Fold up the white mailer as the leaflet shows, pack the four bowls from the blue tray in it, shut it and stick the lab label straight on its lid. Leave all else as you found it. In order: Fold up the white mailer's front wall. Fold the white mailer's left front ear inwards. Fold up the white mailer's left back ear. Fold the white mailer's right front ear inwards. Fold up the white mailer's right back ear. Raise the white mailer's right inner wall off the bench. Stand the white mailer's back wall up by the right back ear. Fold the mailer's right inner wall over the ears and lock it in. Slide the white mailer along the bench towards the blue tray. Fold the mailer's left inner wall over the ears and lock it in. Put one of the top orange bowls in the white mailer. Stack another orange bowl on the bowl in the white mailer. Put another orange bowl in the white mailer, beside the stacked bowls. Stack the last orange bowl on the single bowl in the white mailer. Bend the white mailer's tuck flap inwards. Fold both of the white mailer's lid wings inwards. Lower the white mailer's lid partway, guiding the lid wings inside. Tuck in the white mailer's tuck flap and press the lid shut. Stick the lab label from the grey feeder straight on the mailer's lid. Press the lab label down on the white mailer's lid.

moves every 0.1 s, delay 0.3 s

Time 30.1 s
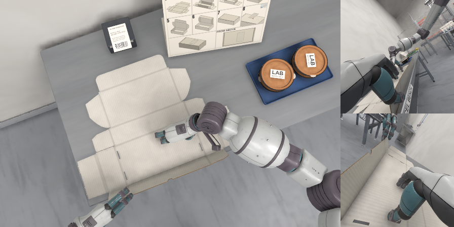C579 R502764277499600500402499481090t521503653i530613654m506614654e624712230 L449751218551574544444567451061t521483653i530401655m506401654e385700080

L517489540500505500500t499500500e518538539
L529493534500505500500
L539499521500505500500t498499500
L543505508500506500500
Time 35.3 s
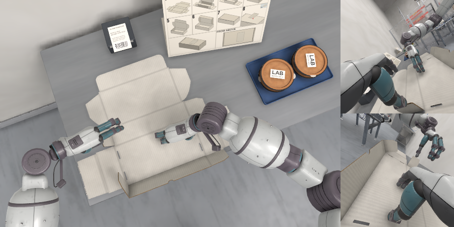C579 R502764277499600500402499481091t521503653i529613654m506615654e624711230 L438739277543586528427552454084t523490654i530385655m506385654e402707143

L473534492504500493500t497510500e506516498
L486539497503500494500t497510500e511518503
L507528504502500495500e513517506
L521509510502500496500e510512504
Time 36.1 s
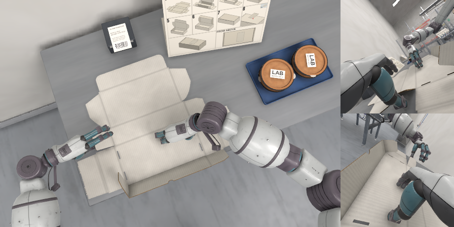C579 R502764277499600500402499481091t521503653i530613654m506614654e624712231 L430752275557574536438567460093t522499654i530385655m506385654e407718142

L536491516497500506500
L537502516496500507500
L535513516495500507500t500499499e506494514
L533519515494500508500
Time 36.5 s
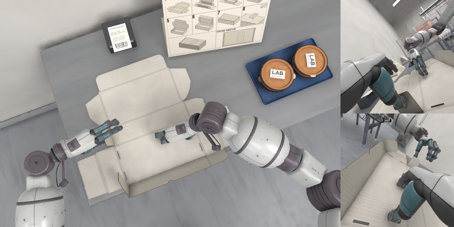C579 R502764277499600500402499481091t521502653i529613654m506614654e624712231 L442743280554576535436565459094t521500654i530385655m506385654e407715144

L528527513495500508500
R503510500500500499500 L524529510496499507500t501498500
R508501502500500501500 L522517506496498506500
R513490504499500503500 L522500503496498506500
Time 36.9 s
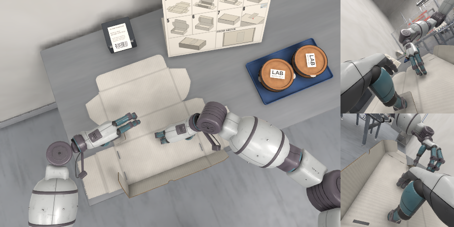C579 R502764277499600500402499481091t521502653i529613654m506614654e624712231 L456750285545584528429554455093t521499653i530385655m506385654e410714151

R516480506499501506500 L524492502496498506500t501500501e495484504
R515475505499501506500t500498500 L523489501497498506500e495482505
R510484502 L514493499t500500501
R502495500499500501500
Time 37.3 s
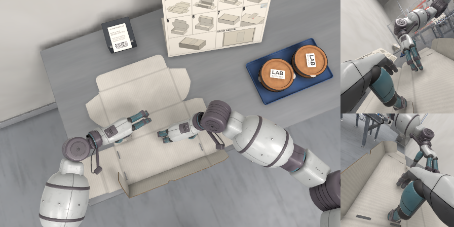C579 R506760279495600499402495482091t521503653i530614655m506614654e629711229 L465754287537590524426544450092t522498653i530385655m506385654e410711153

L498502500t500501500
hold
hold
hold
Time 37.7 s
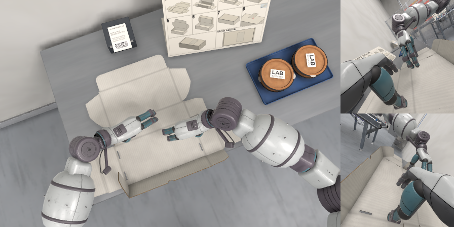C579 R508756279492600498402491482093t521501653i530614655m506614654e632710229 L469752287533591523425541448092t522498654i530385655m506385654e410708154

R502500500 L502500500
hold
R501501500
L500500500
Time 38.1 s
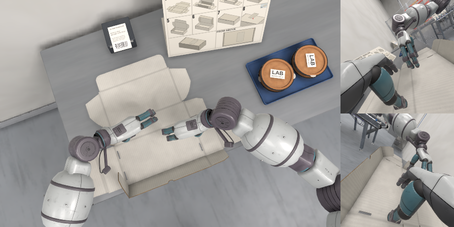C579 R509756279492600498402492482093t521501653i530614655m506614654e632710229 L469752287534591523425541448093t522499654i530385655m506385654e410708154

hold
hold
R512483488500502502500t500505500i500496500m500496500e522492496 L508504486495498506500
R525466476500504503500t500509500i500493500m500493500 L517508473491497511500
R535458469500505504500t500511500i500490500m500490500 L522507467491497513500
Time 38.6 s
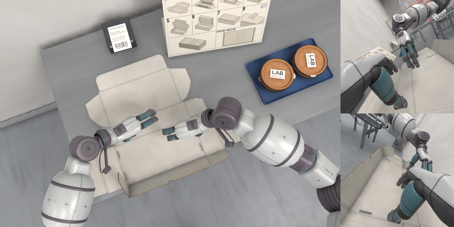C579 R509756279492600498402492482093t521501653i530614655m506614654e632710229 L469752287534591523425541448093t522499654i530385655m506385654e410708154

R536465466499505505500t500511500i500489500m500489500 L522509467491497513500e487473497
R537479462499506507500t500505500i500495500m500495500 L519514470490497513500
R538492459498506509500t500504500i500496500m499495500e562494463 L516520475490498513500
R538503460498506512500m499500500e563495456 L511528485492499510500
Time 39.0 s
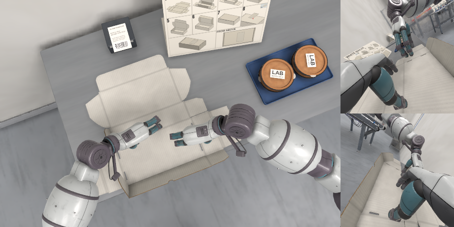C579 R519743269487599499402487488075t521511653i530605655m506606654e652705223 L475755276519597514422523442093t522499654i530385655m506385654e403698151

R536510466498505515500t501508500i500493500m500497500e557495454 L506531494494500507500
R527517480498503517500t500501500i500499500m500499500e545499459 L502523498
R517520495499501519500 L499519499t501498500
R510523504499500520500 Lm500499501
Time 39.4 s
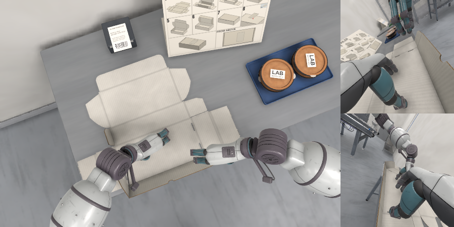C579 R532739255476597500403476496064t521516653i530600655m506600654e671703211 L480763267503600503422504438093t522499654i530385655m506385654e403693153

R509525508499500519500 Lt502498500
R509525508499500519500 L498519498499500500500
R507522511499500518500 Lt502497501m500499502
R499509523500500514500
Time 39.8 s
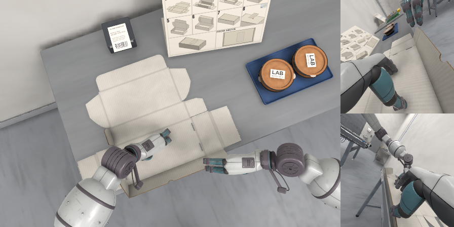C579 R540746249448586500414448499062t521517653i530599655m506599654e685710193 L480764267500600501422500437094t521500653i530385655m506385653e405693156

R490493535500499509500e476523509
R478484536500497505500e470511525 Lt503496501m500499502
R468484529500496501500
R459488516500495500500
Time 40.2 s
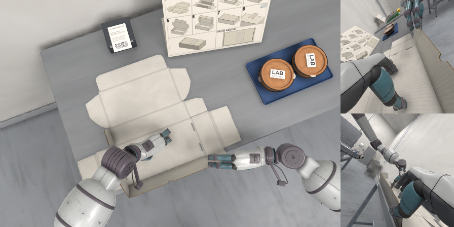C579 R541750256430571499429430499062t521517653i530599655m506599654e680725188 L480764267499600501422500437094t520500653i530385655m506385654e405693155

R456492504500494500500
R458501489500494500500t499502500e475507517
R464507477500495499500 Lt503495501
R474513468500495500500 Lm499499503
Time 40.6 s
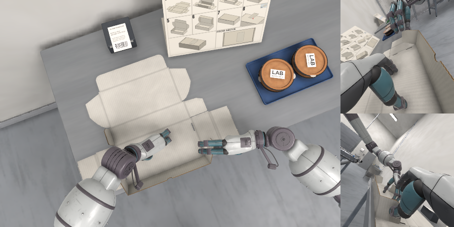C579 R528744264428569494431428494064t522515653i530599655m506599654e665728200 L480764267499600501422500437094t521500653i530385655m506386654e405693155

R483514468500495500500t500502500
R490510493500497499500
R491502522499499498500e485496514 Lt503495500m499498502
R492497539500500497500e480490522
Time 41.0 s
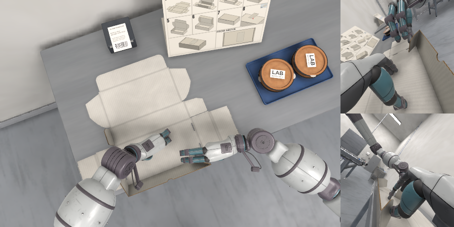C579 R515747253429570488431428488062t520516653i530599655m506599654e660732201 L480764267500600502422501437094t521500653i530385655m506385654e404693155

R493496541500500496500t501500501e480488523
R496494540501501494500t501499500
R498494537501501493500 Lt503494501
R499496525 Lm499499501
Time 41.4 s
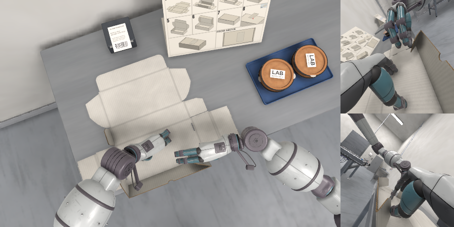C579 R511747261432572487429431486061t520518653i530599655m506599654e653729209 L480764267500600502422501438094t521500653i530385655m506385655e404693155

hold
Lt504494501
R500502503 L499519499
hold
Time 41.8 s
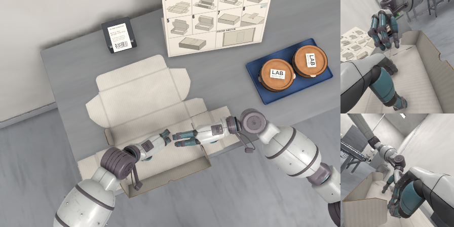C579 R511745272437576488425436486062t521517653i530599655m506599654e648725214 L480764267500600502422501438094t521500653i530385655m506385655e404693155

Lt504493501
R499502502
R500502504t500502500i500499500m500499500
R502504522500502497500t500505500i500495500m500496500 Lt504493502
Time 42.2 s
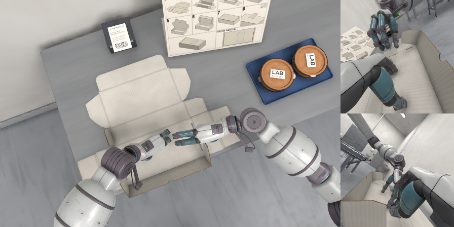C579 R511745273437577489425436486062t521517653i530599655m506599654e648725214 L480764267500600502422501438094t521500653i530385655m506385654e404693155

R504506542500505495500e487488514
R510509552501506494500t500504500i500495500m500496500e486486515 Lm499499501
R517511551501505494500t500504500i500495500m500496500e488488513 Lt504493501
R525513547500505495500m500496500e492490509 Lt502497500i500501500m500500501
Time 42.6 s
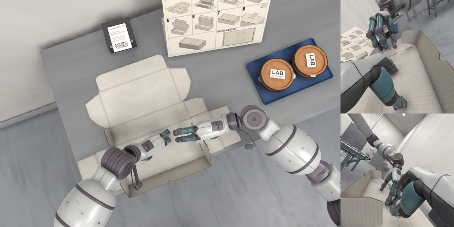C579 R512745278438578490423438487057t521520653i530596655m506597654e647725215 L480764267500600502422501438093t521499653i530385655m506385654e404693155

R530514544500505496500t500503500m500496500e496491507 Lt501495500i500504500m500502500
R533516542501504496500t500503500i500497500m500499500e496492507 Lt500492501i500506501m500504501
R531517539501504495500t500499500i500499500e493493507 Lt500492501i500504501m500503501
R520517527t500501500e493496504 Lt501494501i500502501m500502501
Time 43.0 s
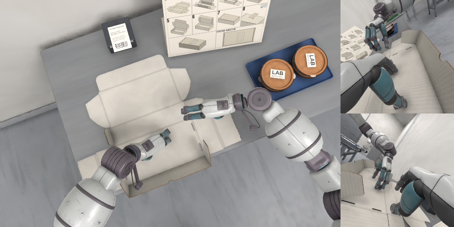C579 R522750301444583495418444494047t521524653i530590655m506591654e641719221 L480764267499600501422500438093t521500653i530386655m506385654e405693156

R507518512t500506499i500497499m500498500
R499521502t500501500i500501500m500500501 Lt501493501i500502500
R499519502m500499500 Lt501492501i500503500
R499513502
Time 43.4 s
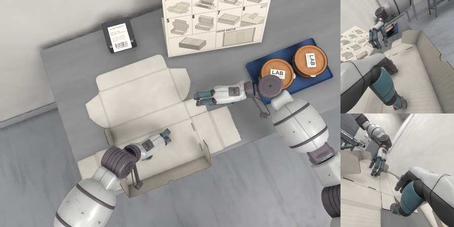C579 R531755311447585498416447496045t521525653i530589654m506591654e639717223 L480764267500600501422501437093t521500653i530387655m506386654e405693155

R499507502m500499500
hold
hold
R492504499t500496501
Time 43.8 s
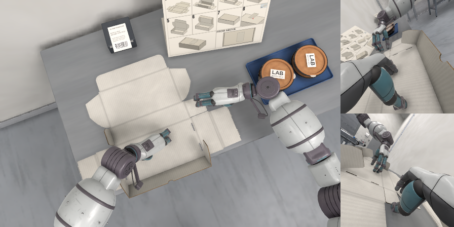C579 R531760311447585498415447496042t522528653i530590654m506590654e637719223 L480764267500600501422500437093t520500653i530387655m506386654e405693155

R486503497 Lt501493500i500502500
R482503496t500496501
R483502496
R487497497 Lt501495501m500501501
R490492499e502496502 Li500501500
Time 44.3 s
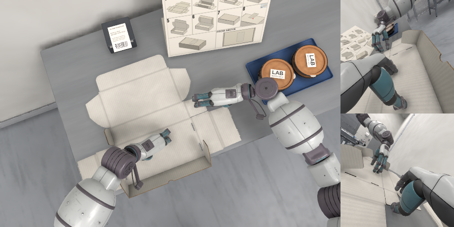C579 R529760311447585498415447496043t521527653i530590654m506590655e636720223 L480764267500600501422500437093t520500653i530387655m506386654e405693155

R491486499t503507500 Lt501496501
R490481498t504511499 Li500499500m500500501
R487480497t505514499 Lt501497500
R484482496t505517498
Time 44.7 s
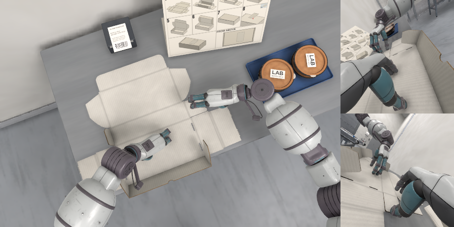C579 R525757309448586498415448496054t519516654i530590654m506590655e637718224 L480764267500600501422501437093t520501653i530388655m506386654e405693155

R481486495t506519498
R478488494t507520498
R475493493t507519498e494499503 Lm500499501
R477498494t506515498
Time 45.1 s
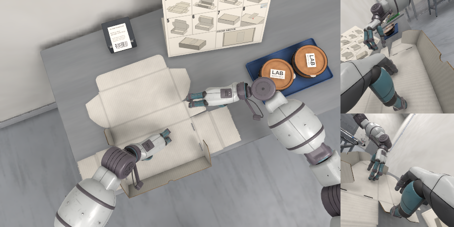C579 R523749308449586499414449496054t518516654i530590654m506590655e638715225 L480764267500600501422501437093t520501653i529387655m506386654e405693155

R502500505499500504500t502504500 Li500499500
R528503514499500507500t500499501 Lt501498501
R540513519499500508500t499496501
R536525517499500507500t498492501e504513491
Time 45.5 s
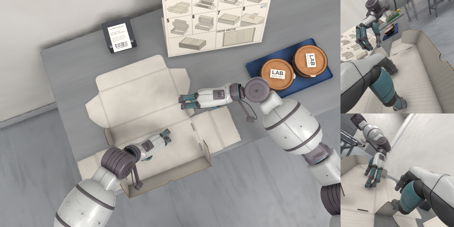C579 R514743305448585498415448496032t525537651i530590654m506590655e636714226 L480764267500600501422501437094t520500653i530386655m506385654e405693155

R523537512499500506500t497491501e497516492
R511541507499500506500t497493501e491519493
R491531499499500505500e487518494
R476511494500500505500t499498500e488513496
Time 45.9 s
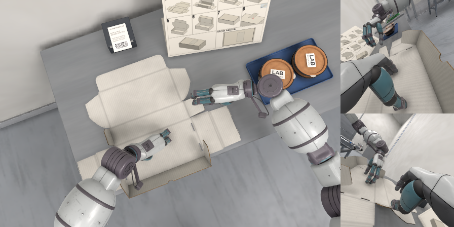C579 R529748311439579498421439496038t524532653i530590654m506590655e638720222 L480764267500600501422501437093t520500653i529387655m506386654e405693155

R472489493500500504500e494505499
R476479494500500503500e499500500
R475476494500500501500e500495503
R470482491500500497500
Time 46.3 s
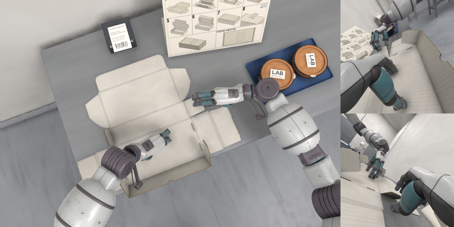C579 R525757310433574497426433496043t522526653i530590654m506590655e633725221 L480764267500600501422501437093t521501653i529387655m506386654e405693155

R464491490500500494500
R462500490500500492500
R463511490500500491500
R467518491500500490500e486490509
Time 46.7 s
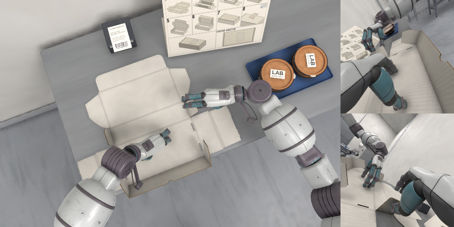C579 R515748307433574497426433496044t521525653i530590654m506590655e633723222 L480764267500600501422501437093t520500653i529387655m506386654e405693155

R471526492500500490500t500501500
R479527493501500492500
R498514486501499495500t501502500
R517494479500498498500
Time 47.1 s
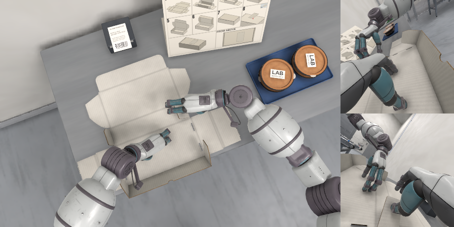C579 R499752301445583497417445496044t521525653i530590654m506590655e625719227 L480764267500600501422500437093t520500653i529387655m506386654e405693155

R531486477500497501500e542494490
R535488477499497502500
R538493481499497502500t500499500
R536496484499496503500
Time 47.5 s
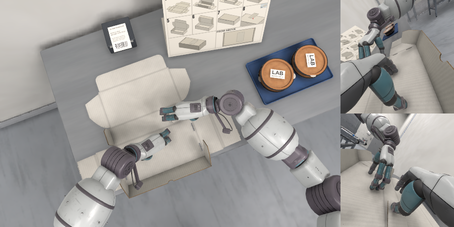C579 R499755295451587498413451494043t521527653i530590654m506590655e630719226 L480764267500600501422500437093t521500653i530387655m506386654e405693156

R524499492
hold
hold
hold
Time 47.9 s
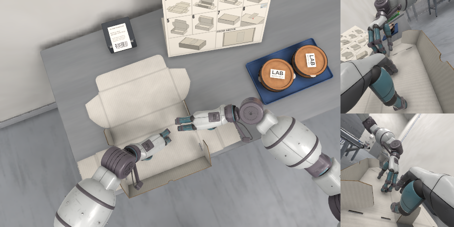C579 R516750285448585496415448490043t522527653i530590654m506590655e648718218 L480764267500600501422500437093t520500653i529387655m506386654e405693155

hold
R500502502499500500500
R511503505
R530505511499499500500e514497494
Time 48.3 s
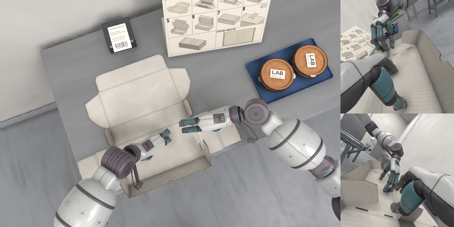C579 R517750285447585495416447490043t522526653i530590654m506590655e648718218 L480764267500600501422500437093t521500653i529387655m506386654e405693155

R545507517e518495493
R550507518500499501500e518496492
R549508517500498501500e516497492
R548508517499498500500e513496494
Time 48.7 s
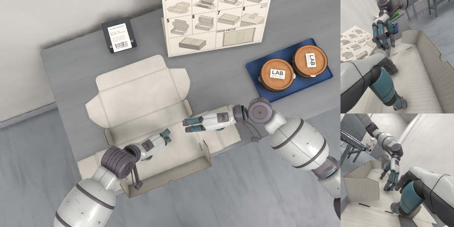C579 R522751286447585494416447490043t522526653i530590654m506590655e651718217 L480764267500600501422500437093t521500653i529387655m506386654e405693155

R548508518e511495496
R549508518499499500500e510495496
R538513514
R518522508
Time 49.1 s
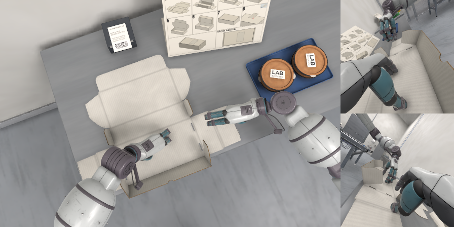C579 R546753293446584493417446488043t522526653i530590654m506590655e659716213 L480764267500600501422500437093t521500653i529387655m506386654e405693155

R498522502
R488513499
R485505497
R484503495
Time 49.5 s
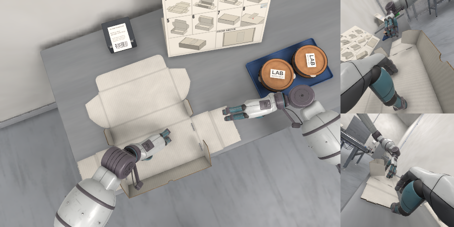C579 R559759297446584492417445488043t522526653i530590654m506590655e659718212 L480764267500600501422501437093t520500653i529387655m506386654e405693155

R486500497t500499500
R489495499e500497503
R490488499t503507500e502494503
R490480499t503511500
